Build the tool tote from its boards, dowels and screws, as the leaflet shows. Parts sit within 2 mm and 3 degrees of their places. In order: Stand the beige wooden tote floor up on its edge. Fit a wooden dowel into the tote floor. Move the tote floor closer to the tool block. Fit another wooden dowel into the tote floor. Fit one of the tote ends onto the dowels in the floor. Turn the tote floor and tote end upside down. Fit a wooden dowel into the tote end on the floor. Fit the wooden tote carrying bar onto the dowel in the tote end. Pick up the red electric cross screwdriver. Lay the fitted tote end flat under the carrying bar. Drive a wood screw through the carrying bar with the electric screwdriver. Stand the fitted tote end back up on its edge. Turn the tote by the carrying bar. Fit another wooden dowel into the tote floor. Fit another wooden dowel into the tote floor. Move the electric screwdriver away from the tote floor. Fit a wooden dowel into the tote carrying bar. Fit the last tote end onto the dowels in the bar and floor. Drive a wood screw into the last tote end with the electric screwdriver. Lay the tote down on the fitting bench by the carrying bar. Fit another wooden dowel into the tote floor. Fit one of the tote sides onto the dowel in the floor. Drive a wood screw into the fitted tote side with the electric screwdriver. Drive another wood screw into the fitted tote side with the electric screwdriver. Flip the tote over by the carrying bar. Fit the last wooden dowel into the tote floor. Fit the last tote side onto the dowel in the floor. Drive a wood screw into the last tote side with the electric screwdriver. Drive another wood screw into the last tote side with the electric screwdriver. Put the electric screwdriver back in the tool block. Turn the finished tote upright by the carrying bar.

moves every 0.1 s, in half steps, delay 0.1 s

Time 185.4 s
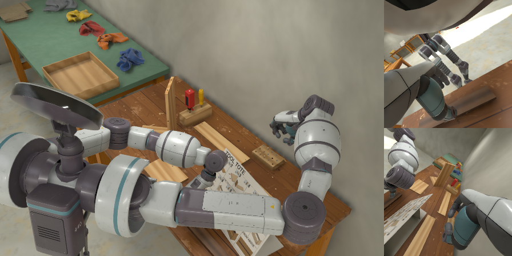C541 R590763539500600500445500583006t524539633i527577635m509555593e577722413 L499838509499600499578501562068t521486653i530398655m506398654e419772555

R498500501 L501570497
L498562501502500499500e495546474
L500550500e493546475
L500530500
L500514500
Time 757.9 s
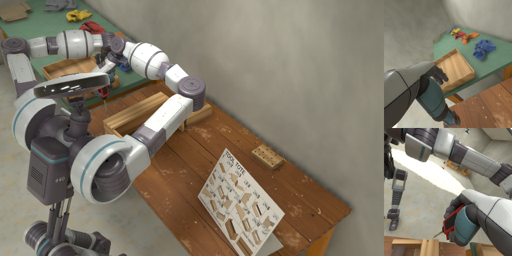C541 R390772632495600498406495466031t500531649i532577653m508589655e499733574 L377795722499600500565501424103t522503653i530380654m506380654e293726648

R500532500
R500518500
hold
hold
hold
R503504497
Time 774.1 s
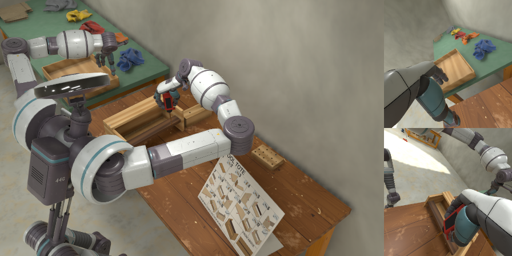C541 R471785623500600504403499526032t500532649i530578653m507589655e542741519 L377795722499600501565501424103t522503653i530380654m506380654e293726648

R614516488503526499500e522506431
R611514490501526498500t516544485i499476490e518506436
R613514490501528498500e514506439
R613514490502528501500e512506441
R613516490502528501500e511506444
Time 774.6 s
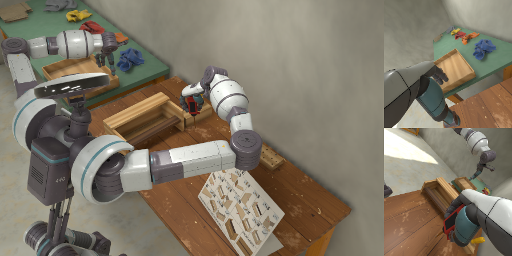C541 R500790621502600505412499548031t499532649i530578653m507590655e548743502 L377795722499600500565501424103t522503653i530380654m506380654e293726648

R613514490503528499500e509504450
R614516488501528498500e507506456
R613512490503528499500e505504461
R613514490503528499500e503504465
R613518490501530498500e503506467
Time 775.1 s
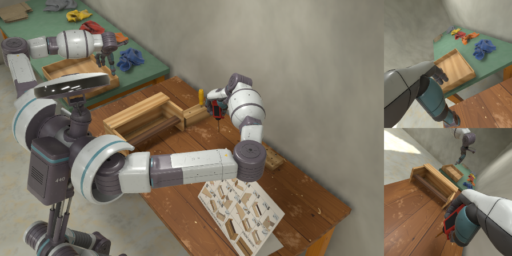C541 R533794618502600506428497570031t498532649i530578653m507590655e550745488 L377795722499600500565501424103t522503653i530380654m506380654e293726648

R613516490501530498500e502506475
R613516492503530499500e502506482
R614514495503530499500e501504485
R614516495500532500500e500504494
R614516495500532500500e500502500
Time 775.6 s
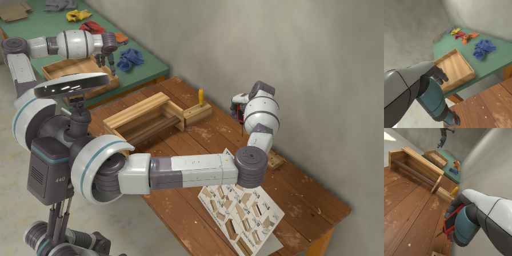C541 R559798616503600505447497585031t498532649i530578653m507590655e550747484 L377795722499600500565501424103t522503653i530380654m506380654e293726648

R613516497500532500500e499502508
R613516497500534500500e499504510
R611516498500534500500e498504518
R607518497500532500500e499504523
R596514499500530500500
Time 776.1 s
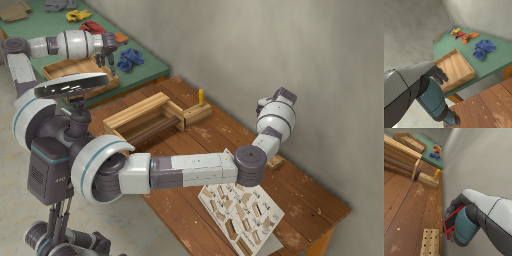C541 R588803615501600504474497597031t498532649i530578653m507590655e550748487 L377795722499600501565501424103t522503653i530380654m506380654e293726648

R572520499498524499500
R551522500498516499500
R529532502501510498500
R516540501501506498500
R508544501
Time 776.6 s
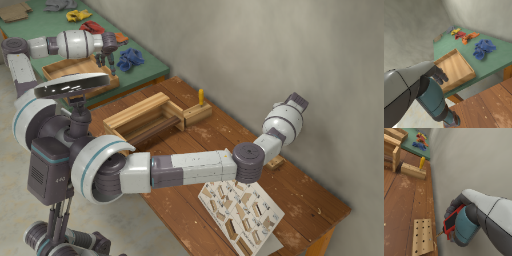C541 R603810615500600503490497599031t498532648i530578653m507590655e549751493 L377795722499600500565501424103t522503653i530380654m506380654e293726648

R502544501e498516506
R500540500e498512499
R498532499
R498520499501500498500
R499504502
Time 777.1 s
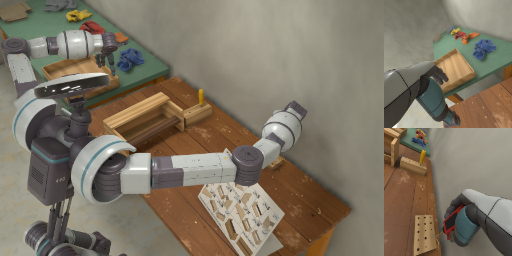C541 R604821615501600503491497600031t498532648i530578653m507590655e549755494 L377796722499600500565501424103t522503653i530380654m506380654e293726648

hold
hold
R495504502
R490512505
R489516507
R492516506
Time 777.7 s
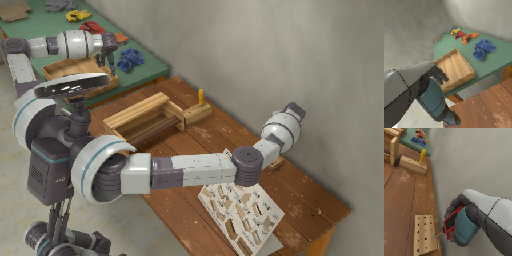C541 R603822615501600503491497600031t498532648i530578653m507590655e549756494 L377795722499600500565501424103t522503653i530380654m506380654e293726648

R496514505
R497514503
R499510502
R500510500
hold
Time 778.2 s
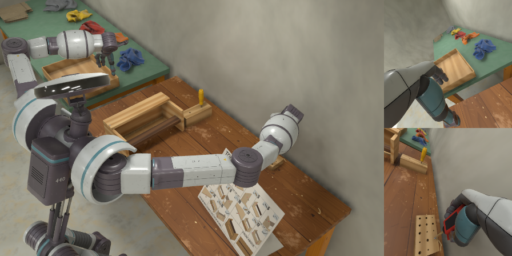C541 R602826617501600503491497600031t498532648i530578653m507590655e548759495 L377795722499600500565501424103t522503653i530380654m506380654e293726648

hold
hold
hold
R500502500
hold
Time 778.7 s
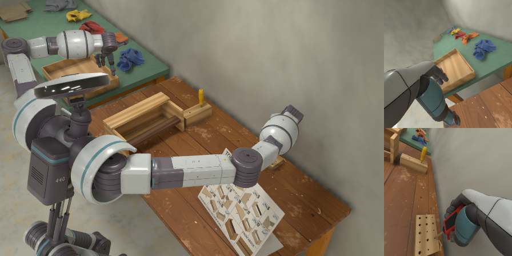C541 R602827617502600503491497600031t498532648i530578653m507590655e548759495 L377795722499600500565501424103t522503653i530380654m506380654e293726648

R500504500
Rt519543487i499477491m499479493
hold
R503506499
hold
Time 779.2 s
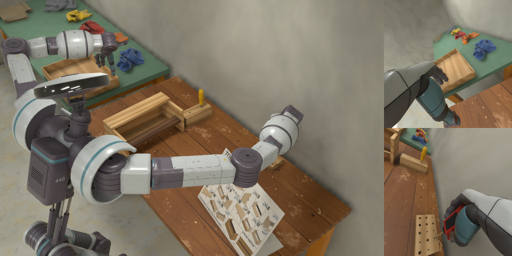C541 R602827617502600503491497600031t498532649i531577653m507590655e548759495 L377795722499600500565501424103t522503653i530380654m506380654e293726648

R500506500
hold
hold
R503490499
R503474499
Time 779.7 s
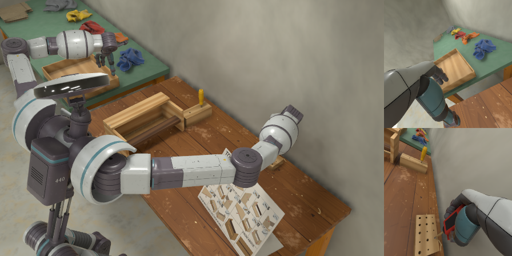C541 R602827617502600503491497600031t498532649i531577653m507590655e548759495 L377795722499600500565501424103t522503653i530380654m506380654e293726648

R502460501e503476497
R499452502
R497454501
R497458501
R498474499
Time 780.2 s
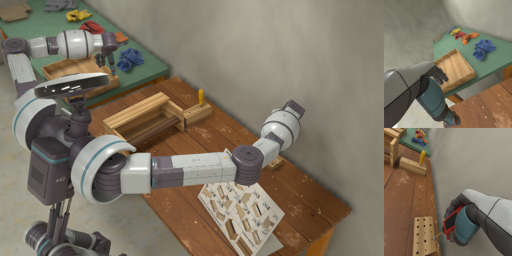C541 R603819616502600503491497600031t499532649i531577653m507590655e549755495 L377795722499600500565501424103t522503653i530380654m506380654e293726648

hold
hold
hold
R500478500
R495460502
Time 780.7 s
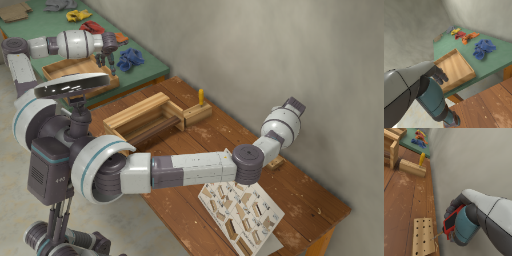C541 R603816616501600503491497600031t499532649i531577653m507590655e549753494 L377795722499600500565501424103t522503653i530380654m506380654e293726648

R474448514500496500500
R446452528500490500500e501476504
R422460543500484500500e498478512
R411466550502480501500e498482518
R404472552501480503500e497488522
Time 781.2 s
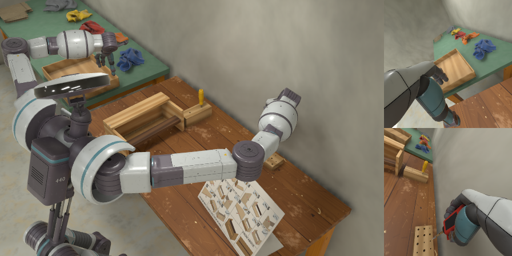C541 R593806621501600503485497599031t499532649i531577653m507590655e549749495 L377795722499600500565501424103t522503653i530380654m506380654e293726648

R405474550499480502500e495492526
R405470550499480502500e493490532
R405468550501480503500e493490533
R404470552501480503500e490490535
R405472550502480501500e491490539
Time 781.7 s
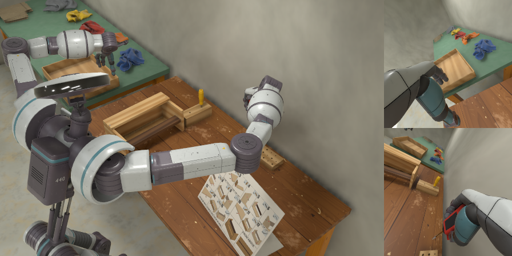C541 R566798636499600504466496594031t499532649i531578653m507590655e547745504 L377795722499600500565501424103t522503653i530380654m506380654e293726648

R404472552502480501500e489490545
R405472550499480502500e486490548
R405472550499480502500e484492554
R404470552502480501500e482490551
R404470552502480501500e479490554
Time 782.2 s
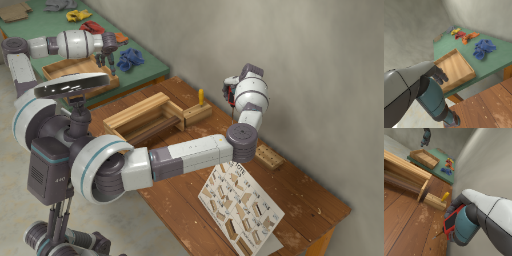C541 R544792647498600504451496587031t499532649i531578653m507590655e544744513 L377795722499600500565501424103t522503653i530380654m506380654e293726648

R405470550501480503500e477490560
R407470550501480503500e474490563
R407474550502480501500e472490562
R404470552502480501500e467488565
R404470552500482500500e463490565
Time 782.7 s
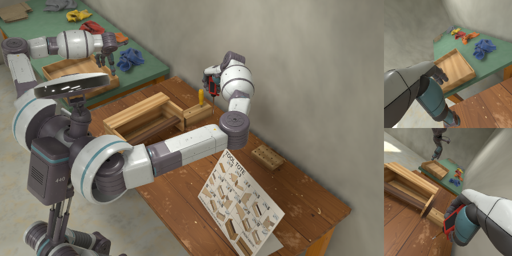C541 R520785660496600505436494577031t499532649i531578653m507590655e538741528 L377795722499600500565501424103t522503653i530380654m506380654e293726648

R405470550500482500500e459490569
R405472550502480501500e457490570
R405470550502480501500e453488570
R404470552502480501500e447488573
R404472552502480501500e442488571
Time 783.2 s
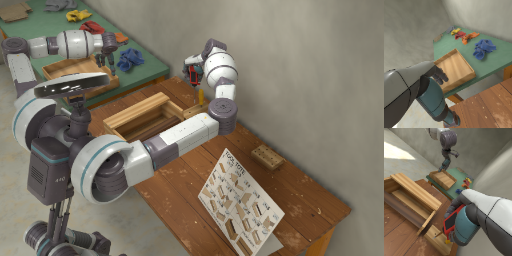C541 R496778673495600504424493565031t499532649i531578653m507590655e528738546 L377795722499600500565501424103t522503653i530380654m506380654e293726648

R405474550502480501500e437488571
R405468550502482501500e433486572
R407472548500482500500t517544485e425488569
R417476543500484500500e430488563
R430478537502486501500e438486553
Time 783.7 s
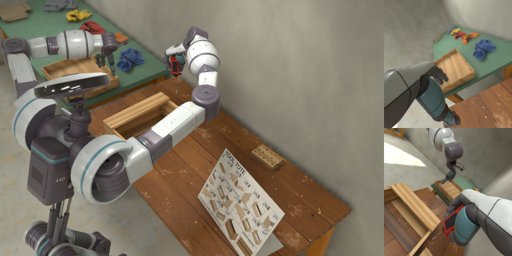C541 R471772686493600504414493551031t499532649i531577653m507590655e511736565 L377796722499600500565501424102t522503653i530380654m506380654e293726648

R449496527502490501500e453498539
R464506519502492501500e465504528
R480526510e482514515
R490540503e498522506
R499536502e504520499
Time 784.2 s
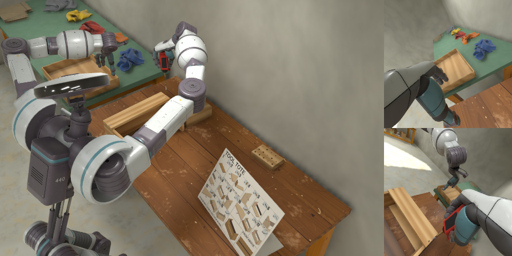C541 R458772693493600503410492543031t499532649i531577653m507590655e499736574 L377796722499600500565501424102t522503653i530380654m506380654e293726648

R501532498e506518500
R501518498e504510499
Re503502499
hold
R498496499
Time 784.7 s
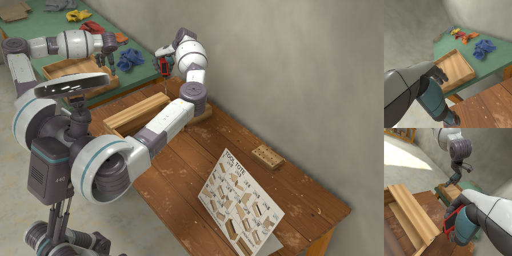C541 R459779693492600503410492543031t499532649i531577653m507590655e500739574 L377795722499600500565501424103t522503653i530380654m506380654e293726648

R498500499500498500500
hold
R500500500
R500506500
R500512500
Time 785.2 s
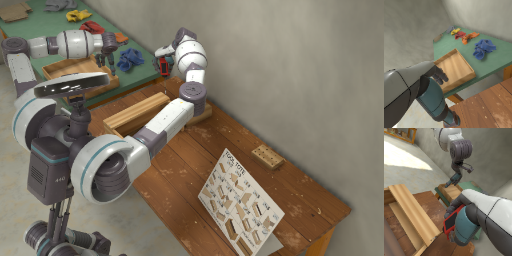C541 R458779693492600503410492542031t499532649i531577653m507590655e499740574 L377795722499600500565501424103t522503653i530380654m506380654e293726648

R500514500
R500512500
R501512498
R501510498
R501508498
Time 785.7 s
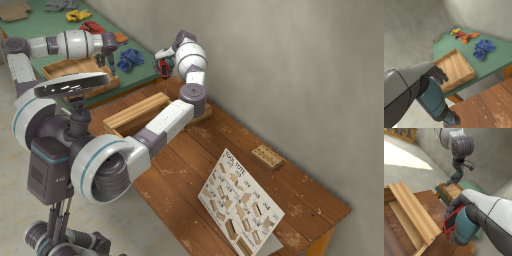C541 R458783693492600503410492542031t499532649i531577653m507590655e500742574 L377795722499600500565501424103t522503653i530380654m506380654e293726648

R498508499
R498510499
R500506500
R500502500
hold
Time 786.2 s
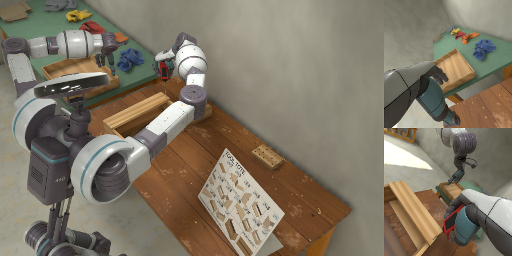C541 R458786693492600503410492542031t499532649i531577653m507590655e500744574 L377795722499600500565501424103t522503653i530380654m506380654e293726648

hold
hold
R500502500
R500506500
R500508500
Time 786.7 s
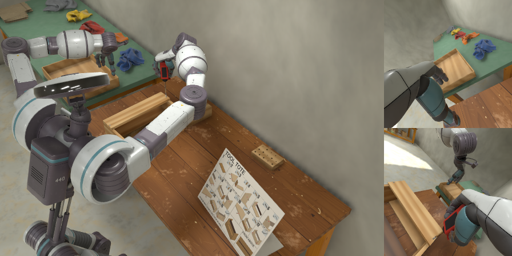C541 R458786693492600503410492542031t499532649i531577653m507590655e500744574 L377795722499600500565501424103t522503653i530380654m506380654e293726648

R500508500
R501508498
R501510498
hold
hold
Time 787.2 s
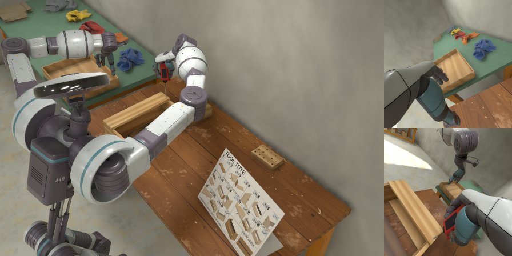C541 R458788693492600504410492542031t498532649i531577653m507590655e500745573 L377795722499600501565501424103t522503653i530380654m506380654e293726648

hold
hold
hold
R500512500
R500516500
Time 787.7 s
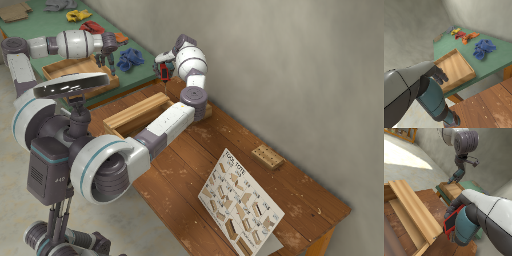C541 R458788693492600504410492542030t497532649i531577653m507590655e500745573 L377795722499600500565501424103t522503653i530380654m506380654e293726648

R501520503
R501520503t521543486i499479491m499479492
R501520503
R503522503
R503522503
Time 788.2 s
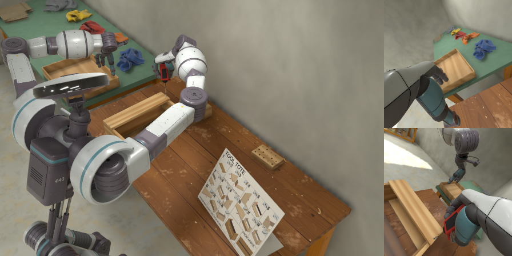C541 R458788692493600504410491542030t496532648i532576652m507590655e500746573 L377795722499600501565501424103t522503653i530380654m506380654e293726648

R501522503t528544485i498479491m499479493
hold
R501522503
hold
R501522503
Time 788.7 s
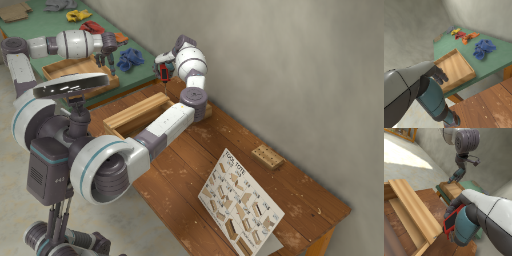C541 R458789693493600505410492542031t500532649i532577653m507590655e500746573 L377795722499600501565501424103t522503653i530380654m506380654e293726648

hold
R499522502
R499522502
hold
R501522503
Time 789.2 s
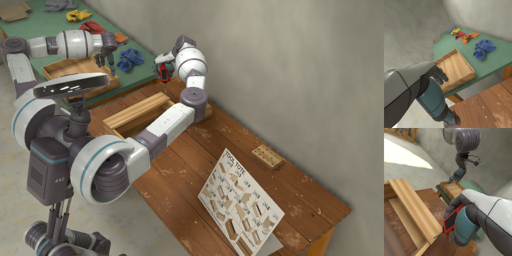C541 R458789693493600505409492542031t500532649i532577653m507590655e500746573 L377795722499600501565501424103t522503653i530380654m506380654e293726648

R501522503
R501524503
hold
hold
hold
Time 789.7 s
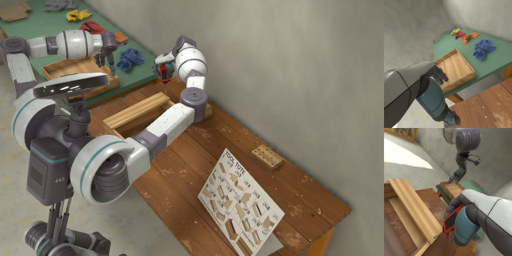C541 R458790693493600505409492542031t500532649i532577653m507590655e500746573 L377795722499600501565501424103t522503653i530380654m506380654e293726648

hold
R499524502
hold
hold
hold
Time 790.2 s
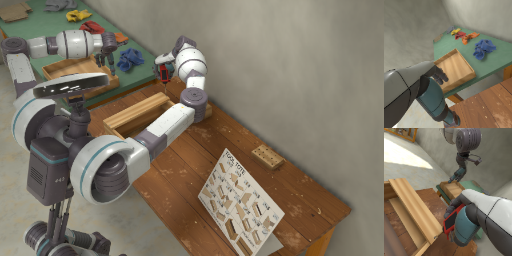C541 R458790692493600505409492542031t500532649i532577653m507590655e500746573 L377795722499600501565501424103t522503653i530380654m506380654e293726648

R501524503
hold
hold
hold
R501524503
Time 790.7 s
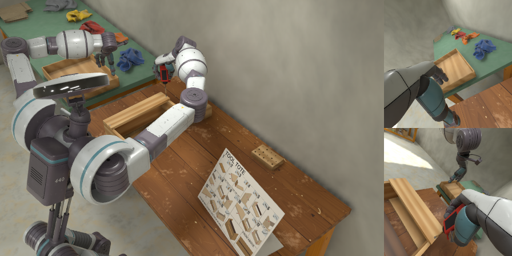C541 R458790692493600505409492541031t500532649i532577653m507590655e500747573 L377795722499600501565501424103t522503653i530380654m506380654e293726648

hold
R501524503
hold
hold
R501524503
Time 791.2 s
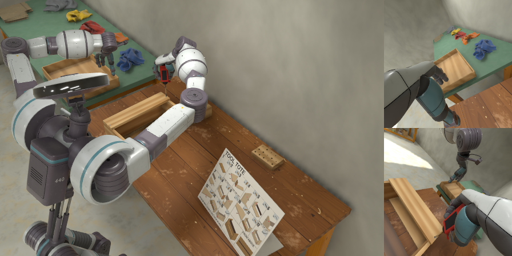C541 R458790692493600505409492541031t500532649i532577653m507590655e500747573 L377795722499600501565501424103t522503653i530380654m506380654e293726648

hold
R501524503
hold
hold
R499524504
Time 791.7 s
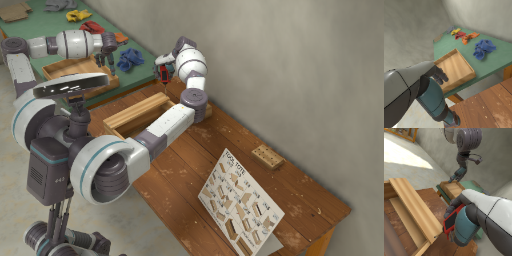C541 R458791692493600505409492541031t500532649i532577653m507590655e500747573 L377795722499600501565501424103t522503653i530380654m506380654e293726648

hold
R501526503
hold
R501524503
hold
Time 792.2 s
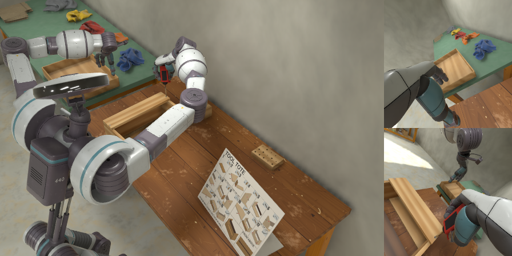C541 R458791692493600505409492541031t500532649i532577653m507590655e500747573 L377795722499600501565501424103t522503653i530380654m506380654e293726648

R501524503
R501524503
hold
hold
hold
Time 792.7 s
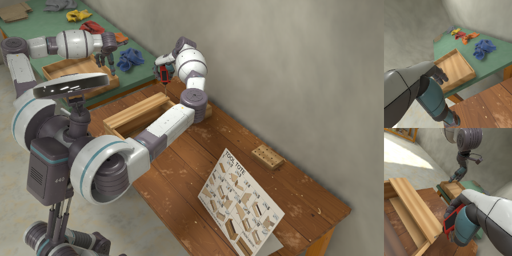C541 R458791692493600505409492541031t500532649i532577653m507590655e500747573 L377795722499600501565501424103t522503653i530380654m506380654e293726648

hold
R501524503
hold
R501526503
hold
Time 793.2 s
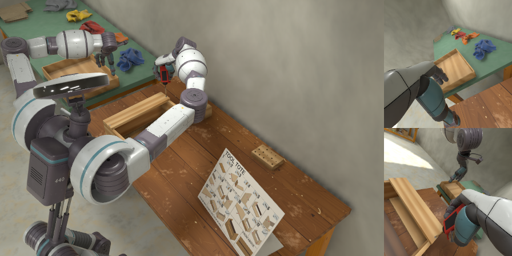C541 R458791692493600505409492541031t500532649i532577653m507590655e500747573 L377795722499600501565501424103t522503653i530380654m506380654e293726648

hold
hold
hold
hold
hold
